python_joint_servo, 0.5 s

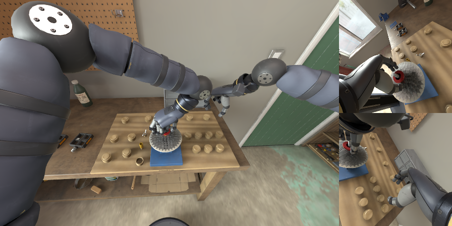R joints 109 58 -95 111 94 -61 15, 521 -180 226, 0 -1 -100, 76 65 0, 47, tips 15 15 124, 24 78 125, 7 78 125, -10 41 66, -21 39 59. L joints 126 -4 -123 89 127 -100 173, 440 31 183, 0 2 -100, 17 -98 -2, 47, tips 15 -16 125, 23 -77 126, 6 -78 125, -10 -40 66, -22 -39 59. Torso joints 703. Base. Camera 133 2 543, 75 3 -66, 3 -100 0
right.servo_j([1.898, 1.005, -1.666, 1.939, 1.634, -1.057, 0.270])
right.gripper.move(0.047)
right.move_thumb(0.015, 0.015, 0.124)
right.move_index(0.024, 0.078, 0.125)
right.move_middle(0.007, 0.078, 0.125)
right.move_ring(-0.010, 0.041, 0.066)
right.move_little(-0.021, 0.039, 0.059)
left.servo_j([2.203, -0.073, -2.145, 1.561, 2.213, -1.740, 3.012])
left.gripper.move(0.047)
left.move_thumb(0.015, -0.016, 0.125)
left.move_index(0.023, -0.077, 0.126)
left.move_middle(0.006, -0.078, 0.125)
left.move_ring(-0.010, -0.040, 0.066)
left.move_little(-0.022, -0.039, 0.059)
torso.move(0.703)
base.move(0.000, 0.000, 0.000)

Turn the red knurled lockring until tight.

right.servo_j([1.898, 1.004, -1.666, 1.938, 1.634, -1.057, 0.270])
right.move_thumb(0.015, 0.016, 0.124)
right.move_middle(0.006, 0.078, 0.125)
right.move_little(-0.022, 0.039, 0.059)
left.servo_j([2.202, -0.071, -2.144, 1.561, 2.210, -1.739, 3.009])
left.gripper.move(0.035)
left.move_thumb(0.015, -0.017, 0.125)
left.move_index(0.023, -0.066, 0.126)
left.move_middle(0.007, -0.068, 0.125)
left.move_ring(-0.010, -0.040, 0.065)
left.move_little(-0.021, -0.039, 0.060)
